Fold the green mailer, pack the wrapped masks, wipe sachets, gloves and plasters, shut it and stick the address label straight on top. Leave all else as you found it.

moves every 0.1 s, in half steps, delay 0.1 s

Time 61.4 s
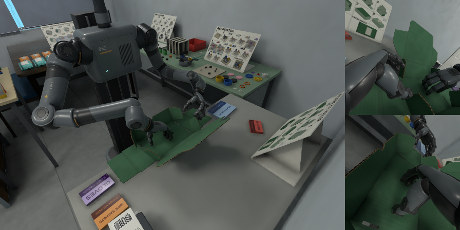C538 R478659405501600497578501563068t517504623i528590625m506588625r484589621e374610390 L521644440434536435431504572063t517492624i527413625m506412624r484411621e474635554

Ri500498500
Rm500510502 Li500499500
hold
L504502498
L505502496
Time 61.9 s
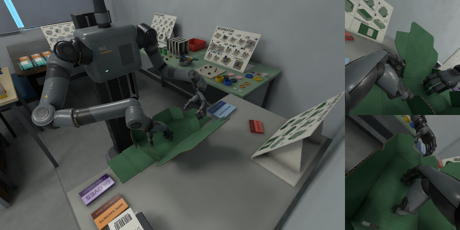C538 R478659405501600497578501563068t517505623i528590625m506588625r484589621e374610390 L521644440433536435431504572067t517495624i527411625m506411624r484411621e475634554

Ri500497500m500511502 L507504497
hold
hold
hold
L482518484500500493500
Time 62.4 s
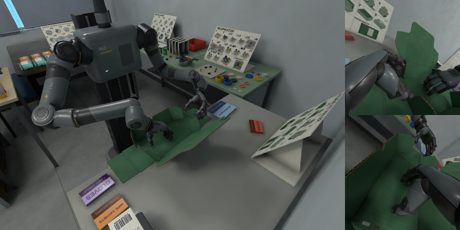C538 R478659405501600497578501563068t517505623i527589625m506588625r484589621e374610390 L522644440433536435431503572067t517495624i527411625m506411624r484411621e475634554

L460536474499500484500
Rm500512501 L453538469499498484500
L458532470498498489500
L462520468
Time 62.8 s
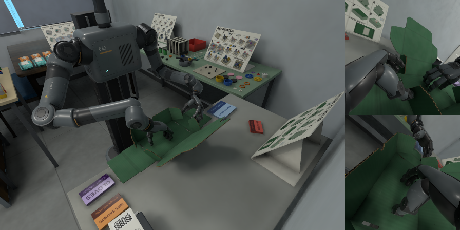C538 R478659405501600497578501563068t517505623i527589625m506588624r484589621e374610390 L515650436437541434431510572068t517495624i527411625m506411624r484411621e470635553

Ri500497501m500512502 L465510466497500500500
L467502464
L468500462499500502500
L466502461499502502500t500500499
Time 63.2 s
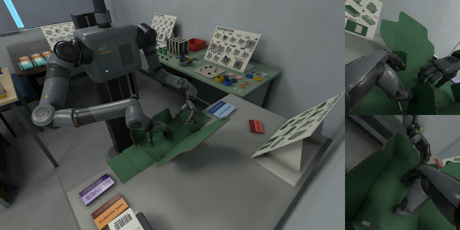C538 R478659405501600497578501563068t517504623i527589625m506589625r484589621e374610390 L507652430438541433431513572068t517496624i527411625m506411624r484411621e466637551

L469504464498502503500
L480502476
Ri500497500m500513501 L495502489
Lt500501500m500499500
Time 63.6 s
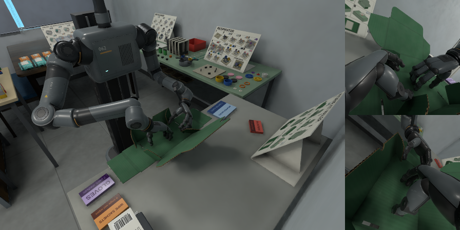C538 R478659405501600497578501563068t517504623i527589625m506589625r484589621e374610390 L500652423437539433432513572067t517495623i527411625m506411624r484411621e464638547

hold
hold
Ri500496500 L508502503502500501500t500501501
L527500521504498501500
L547500541507498500500
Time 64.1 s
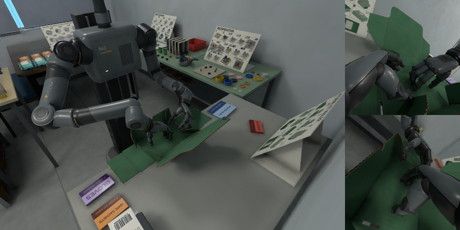C538 R478659405501600497578501563068t517504623i527589625m506589625r484589621e374610390 L500652423437539433432512572067t517495623i527411625m506411624r484411621e464638547

L559498549507500500500e523490523
L557498548
L536498528503500500500
hold
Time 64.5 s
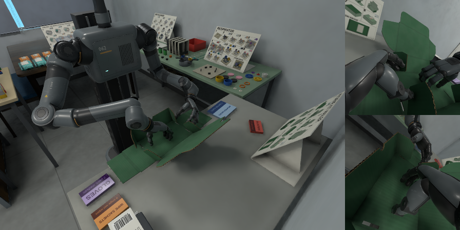C538 R478659405501600497578501563068t517505623i527589625m506589624r484589621e374610390 L511651433437542435431509572068t517496624i527411625m506411624r484411621e468636552

Rm500514501 L504502498502500501500
hold
hold
L531494529503502495500
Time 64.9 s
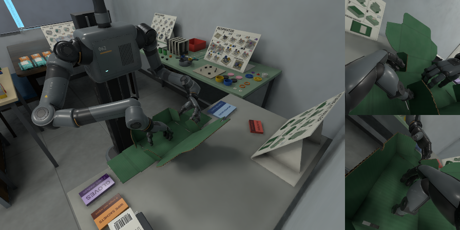C538 R478659405501600497578501563068t517504623i527589625m506589624r484589621e374610390 L512651434437543435431509572069t517496624i527411625m506411624r484411621e469636553

L555484561506506487500
L547482572503514478500
L523486568500520473500
L509488563496522470500
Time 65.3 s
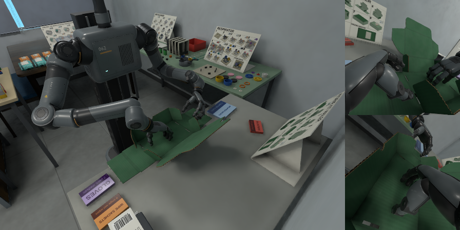C538 R478659405501600497578501563068t517505623i527589625m506589624r484589621e374610390 L519648443438549438434511574069t517496624i527411625m506410624r484411621e474632559

L507492563496522470500
L508494565496522470500
L509498563494522471500
L507508559491520471500
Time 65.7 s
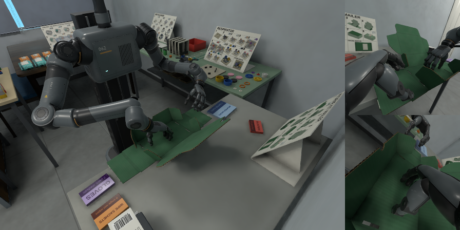C538 R478659405501600497578501563068t517505623i527589625m506589624r484589621e374610390 L521646460443563447454528584069t517496624i527411625m506410624r484411621e474628566

L505518555489518470500
L506522553486518471500
L506522553486520471500
L507524552486520471500
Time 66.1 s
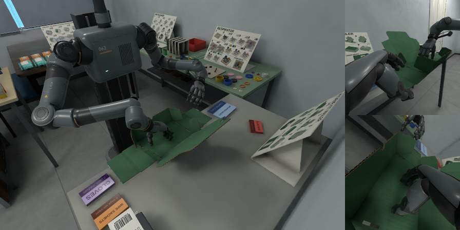C538 R478659405501600497578501563068t517505623i527589625m506590624r484589621e374610390 L522649473451570449474544586069t517496624i527411625m506410624r484411621e470626569

L508526547486518471500
L512530535484518474500
L518534523480518476500
L525540510477516477500
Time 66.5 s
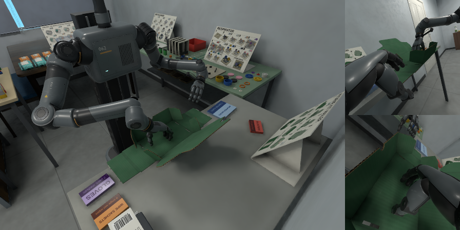C538 R478659405501600497578501563068t517505623i527589625m506590624r484589621e374610390 L523654483460574447497557582069t517496624i527411625m506410624r484411621e468627569

Rm500513502 L529544504475516477500
L530546499475516477500
L530552492475514480500
L521566473476510488500
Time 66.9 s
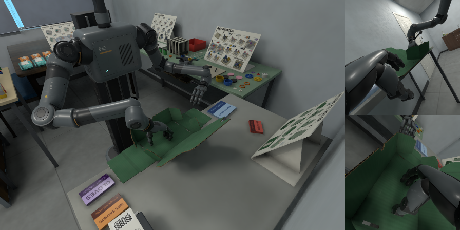C538 R478659405501600497578501563068t517505623i527589625m506589624r484589621e374610390 L528663485466570437518571568069t517496624i527411625m506410624r484411621e474630562

L512574459479506495500
L506552467487502498500
hold
hold
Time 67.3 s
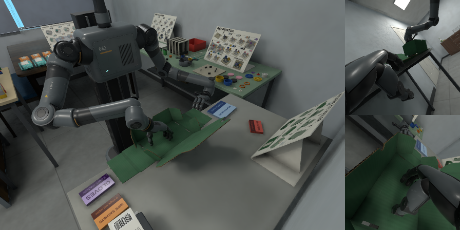C538 R478659405501600497578501563067t517504623i527588625m506589625r484589621e374609390 L531674480466561428525579555068t517496624i527411625m506412624r484411621e481634551

Rm500514501 Lm500500501
Ri500498500 L495506487
L476506468m500500501
Ri500499500 L460500449507502500500m500500501
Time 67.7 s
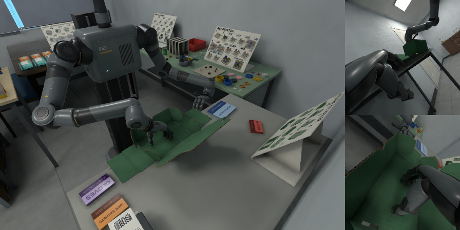C538 R479659405501600497578501562067t517504623i527587625m506588625r484589621e374610390 L531675479467559427525580554068t517496624i527411625m506411624r484411621e481634551

Rm500515501 L463470449508508499500
R494526501i501506500 L476436461510512497500
Ri501508500 L482420470511518495500m500494501
R497526505i501509500 L480422469511526495500i500496499m500493501
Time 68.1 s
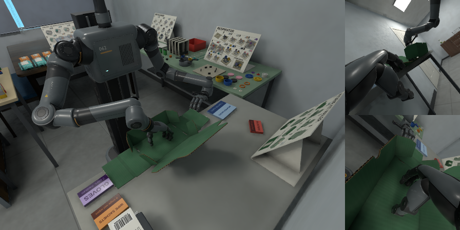C538 R479659404500600497578502562064t517505623i527582625m506589625r484589621e374609390 L527670474465560428526580554064t517496624i527414625m506416624r484411621e477635552

Ri501509500 L478426465512530494500i500498500m500493501
Ri501509500 L477430464512532494500
R500526507i501509500m500512501 L472436460513530492500m500497500
Ri501508500 L468442455511526491500i500501500
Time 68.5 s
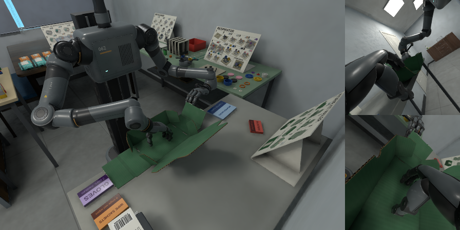C538 R478659404501600497578501562068t517505623i527586625m506591625r484589621e373609390 L521651467453566441541575552070t517496624i527410625m506409625r484411621e483633552

Ri501508500m500511501 L460454449510518493500m500499500
L453466445509512494500m500500499
Ri501507499m500510501 L447476440507506493500t500499500
Rm500509501 L442484440506502495500m500501500
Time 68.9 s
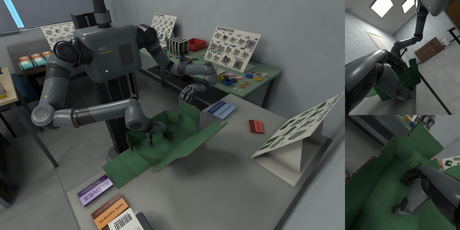C538 R478659404501600497578501562069t517505623i527588625m506592625r484589621e374609390 L512641458450573454553568551070t517496624i527411625m506409625r484411621e489632549

L441498441506500495500
L448510446507500493500
R496524502i500501500m500510502 L468510465
Ri500499500 L494504491m500501500
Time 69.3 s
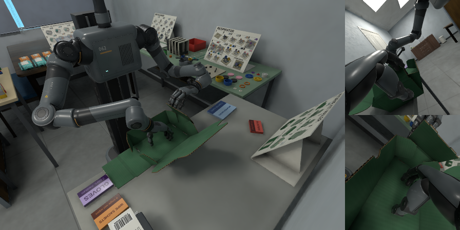C538 R479659405501600497578501562071t517505623i528595624m506589624r484589621e374610390 L499640446454578458556563554069t517496624i527411625m506410625r484411621e488633546

Ri500497500 L532496528499500502500
Ri500496500 L564492558498500503500
Ri500496501m500510503 L578498573500500500500m500501500
Ri500496501 L581506572505500496500
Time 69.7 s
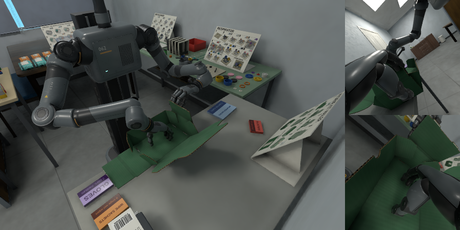C538 R479659404501600497578501563070t517504623i528594624m506590624r484589621e374610390 L502639449454578458557563554068t517495624i527411625m506411625r484411621e489632548

R494524501i500496501 L582516561506502495500
Ri500496500 L583526549507502493500
Ri500496500 L581536538506500495500
L574538528505500496500
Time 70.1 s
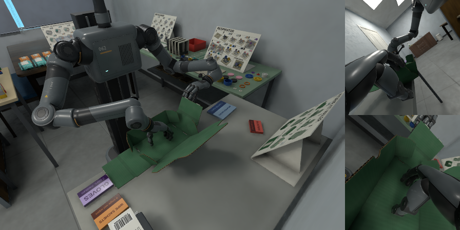C538 R479659405501600497578501562069t517504623i528591625m506589625r484589621e374610390 L519641463456580460558560555068t517495624i527411625m506411625r484411621e495628551

L547526514
L518510503502500497500
hold
L501502498
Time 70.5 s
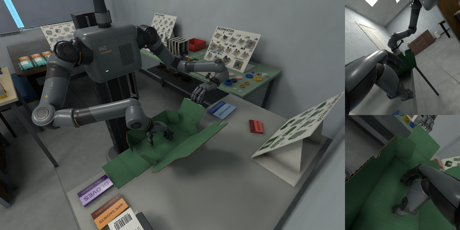C538 R479659405501600497578501563068t517504623i527588625m506589625r484589621e374610390 L531647468458583462560556556068t517495624i527411625m506411625r484411621e499626549

hold
hold
R494504501 L503466490507498493500
R491480499 L501430481516496484500
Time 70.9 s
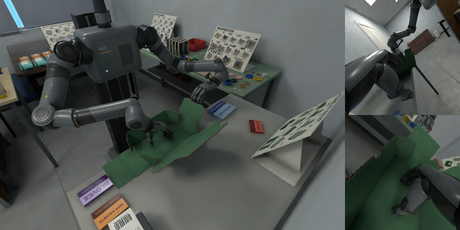C538 R478659404501600497578501562068t517504623i527588625m506590625r484589621e374610390 L531646468459583463561555557068t517495624i527411625m506411625r484411621e499626549

R483446483502504504500i500501500 L497418473522496479500
R471416462504508498500m500496499 L488424465525496476500
R464418457508512499500m500491498 L467428450527496472500
R465430456512518504500i500501500m500491498 L449434434527496472500
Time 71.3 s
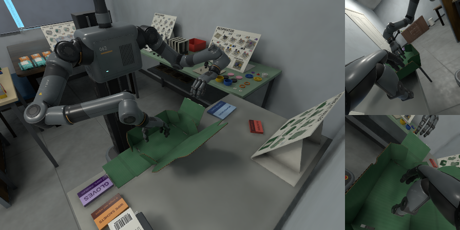C538 R474646400500600499580501559071t517504623i527588625m506596626r484589621e370605388 L530630462475594477566534567068t517495624i527411625m506411625r484411621e506621550

R470444456517522507500 L445454419523496477500
R471452458522526511500 L449474410518496481500
R471458462522528513500e476470493 L448490404515496486500
R469460464522528513500 L442502405514496488500
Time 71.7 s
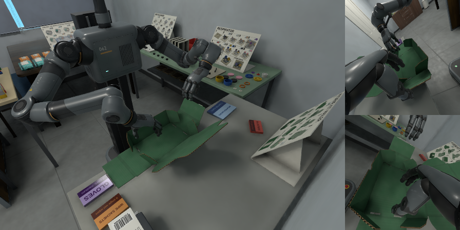C538 R467634391495599513590498544068t517504623i527589625m506589625r484589621e363599386 L519621445492599494568510573068t517495624i527411625m506411625r484411621e516614541

R474472467524528507500 L434516414509496491500
R478488472527526504500 L426530425503496495500
R481498475528526502500 L424544434501498496500
R484500474528526502500 L430556440500498497500
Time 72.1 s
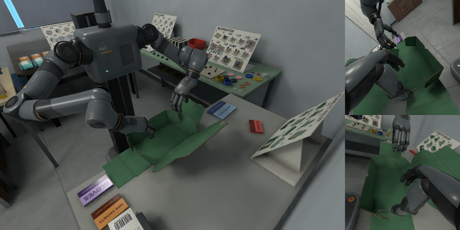C538 R461629385495594532597497525068t517504623i527589625m506589625r484589621e358595386 L504625427498600501566501575068t517495624i527411625m506411625r484411621e520613525

R486500475526526501500 L438574449
R485500477526526501500 L451590458500500500500
R483500476528526502500 L463600469501500498500
R483500476526524501500 L473602476503500495500
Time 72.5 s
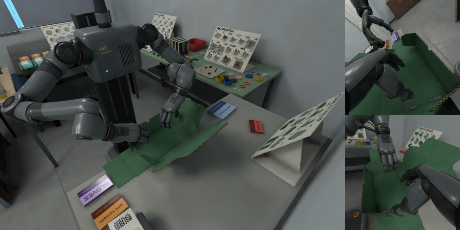C538 R458628381502586551600495504068t517504623i527589625m506589625r484589621e353596388 L492642417500600502566499575068t517495624i527411625m506411625r484411621e515618518

R483500476526524501500 L483592486505500496500
R482502477528526502500 L493576493502500497500
R482500477528526502500 L498550499
R483500478527526500500 L497526500500502500500
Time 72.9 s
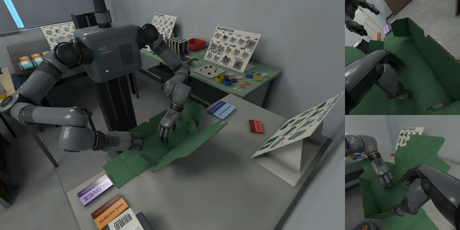C538 R455628376513574566599497484068t517504623i527589625m506589625r484589621e349597390 L489659414502600505565495576067t517495624i527411625m506412624r484411621e511622516

R487504481525526496500 L500522503
R490510483524526490500 L500526503503500500500i500499500m500498501
R490512486523526489500
R492514487524528487500 Li500498500m500497501
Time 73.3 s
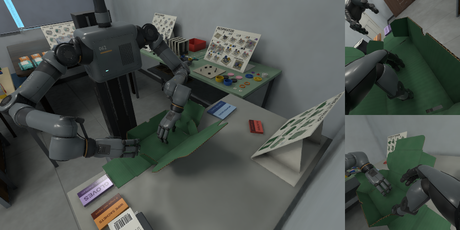C538 R452628373527561574594498467068t517504623i527589625m506589625r484589621e344600394 L489660414501600502566498575066t517495624i527413625m506413624r484411621e510623516

R495512487524528487500 L500526503
R493512485524526487500e473516528 Lm500496501
R492512487522526486500 Li500497500
R492512487523526489500 Lm500495501
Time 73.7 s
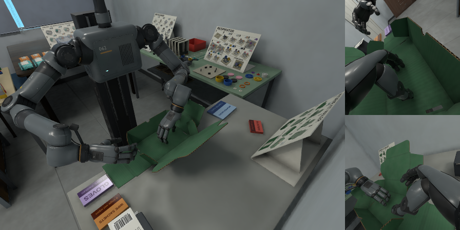C538 R451630370550543575584496446068t517504623i527589625m506589625r484589621e338604401 L489660414501600501566499575066t517495624i527413624m506413624r484411621e510623517

R494512488523526489500 Li500496501
R494512488521526488500 Lm500494502
R497508490513516492500
R499504494507506497500 L500526503m500494501
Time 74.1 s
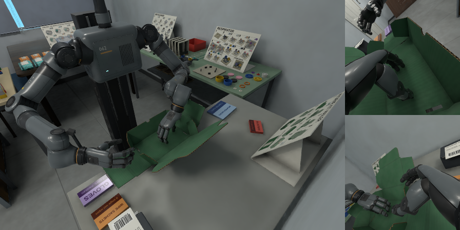C538 R450631369567526569572499431068t517504623i527589625m506589625r484589621e334608408 L489660414501600501566499575066t517495624i527412625m506412624r484411621e510623517

Li500496500
Li500495500m500494501
Rt508491500i501506500m500509500r499509500
Rt509485499i501510499m500515499r499514498 Lm500493501
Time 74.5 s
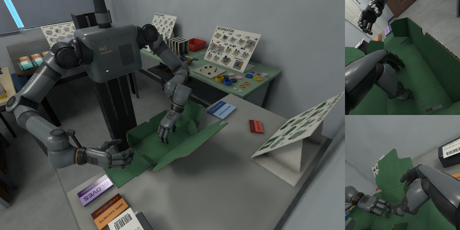C538 R450631368568525569571499430069t517504623i527589625m506589625r484590621e333609409 L489660414501600501566499575067t517495624i527412625m506412625r484411621e510623517

Rt508480497i502515497m500515499r499515497 Li500495499
Rt505481494i502515496m500515497r499515496
Rt502483493i502515495m500515496r499512497
Rt500485492i501513495m500512497r499509497
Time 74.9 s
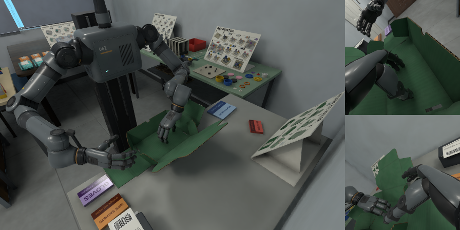C538 R449631368568525569571499430096t527481620i529607622m506609623r482609618e333609409 L489660414501600501566499575067t517495624i527411625m506411624r484411621e510623517

Ri501509496m500508498r499507498 Lm500493501
Ri501506497m500505499r499506499
Ri500504498m500505500r500504499
Rm500504500r500505499
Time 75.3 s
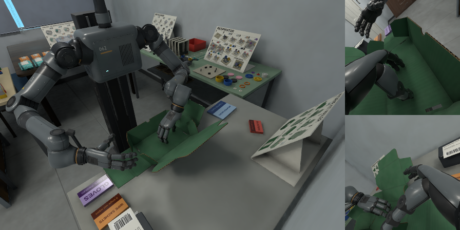C538 R450631368568525569571499430096t526468613i530619617m506621620r481619615e333609409 L489660414501600501566499575067t517495624i527411625m506411624r484411621e510623517

Ri500502499m500504499r500505498 Lm500493502
Ri500502499m500505499
Lm500492502
R510504497i500499501m500501500
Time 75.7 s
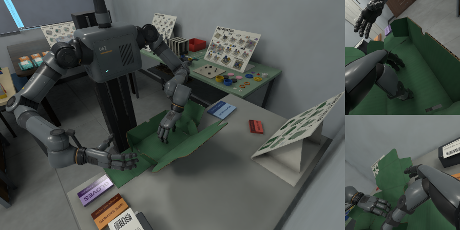C538 R449631368568525569571499430096t526468613i531621615m506627619r480624614e333609409 L489660414501600501566499575067t517495624i527411625m506411624r484411621e510623517

R545502505505504496500i500499501m500501500
R582502516509508491500i500500501
R595508533515506486500i500502499
R583516542516502484500i500502498e551546507 Li500495500
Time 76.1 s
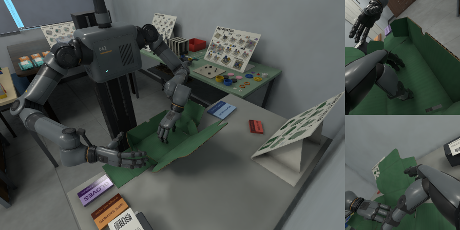C538 R458631370571521568569499428096t526468613i531621616m506629619r480624613e338612407 L489660414501600501566498575067t517495624i527411625m506412624r484411621e510623517

R547526538511500488500e528534515
R510528527e503518520 Lm500491502
R487518522i500502498
R475504524i500502499
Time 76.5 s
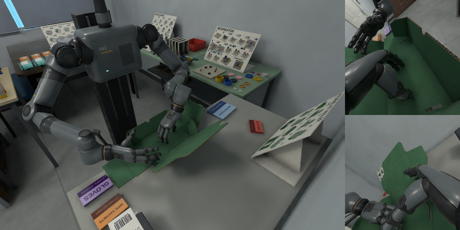C538 R469635379572510569569499428096t526468613i531620617m506629619r480624613e344619410 L489660414501600501566499575068t517495624i528410625m506411624r484411621e510623517

R472498526 Li500497500
R475498524502500501500r500499501
R485500514i500502499r500498502
Ri500502499 Li500498500
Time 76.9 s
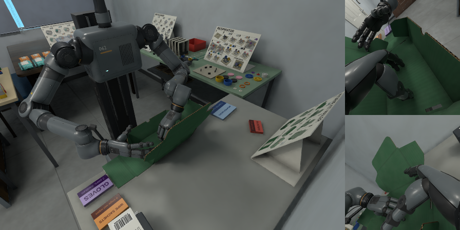C538 R463634385573510568569498427096t526468613i531622616m506629619r480626613e338618414 L489660414501600501566499575068t517495624i528410625m506411624r484411621e510623517

Rr500497502
Ri500502498r500498501
Ri500501499r500500499 Li500499500m500490502
Rr500502498
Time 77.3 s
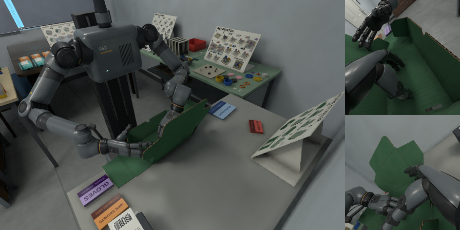C538 R463634386572510568569499427096t526468613i531624614m506629619r480624614e337618415 L489660414501600501566499575068t517495624i528410625m506411624r484411621e510623517

Ri500498501 L499522502t500499500i500501500m500498502r500502500
R501504496i500498501r500502499 L499504502t500493500i499507500m500507501r501508500
Ri500498501 L500476503t500490500i499511500m500512500r501512500
Ri500498501r500499501 L505438506502500501500t500490500i499511500r501506500
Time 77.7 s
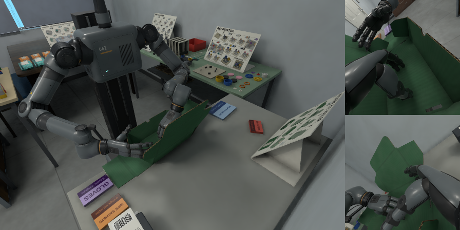C538 R463634385572510568569499427096t526468613i531622615m506629619r480626612e337618415 L489659414501600503566497575061t517492624i527414625m506414625r484416621e511623517

R500502503i500498501r500498502 L515404513495500504500t500497500i500502500m500501499r500503500e517484504
Rt500499499 L526400528497502505500t501485498i499508499m500503499r500502500
Ri500499501 L535406537t500499500i500503500m500502500
Ri500499501r500498501 L544416546499504502500t500495499i500506499m500504500
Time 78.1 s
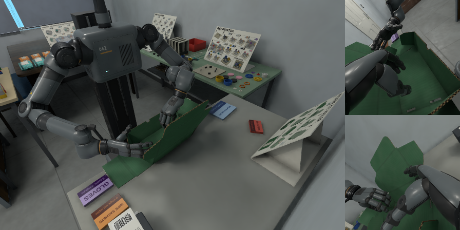C538 R463634385572510568569498427096t526468612i531620616m506629619r480626613e337618415 L493640418499600500566500575039t517479623i526424625m506422624r485422621e514620518

L546428557498504503500t499505500i500499500m500500501
Ri500501499 L553454574495504507500t500503500
Ri500502499 L560478589493502510500m500499500
Ri500501499 L563488594490502510500e482502588
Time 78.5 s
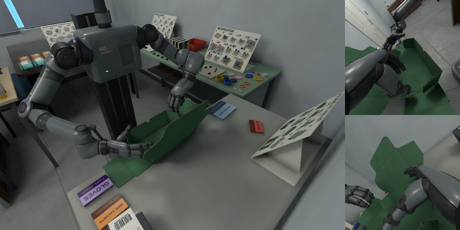C538 R463634385572510568569498427096t526467612i531620616m506629619r480625614e337618415 L502627429497600498568504574041t517482623i526425624m506424625r485423621e518615527

R500502500 L562488593490504510500e476502579
L561490590490504510500e475500570
Ri500499501r500499501 L559498586489504512500e470502562
Ri500498501 L553520577484504518500e461514548
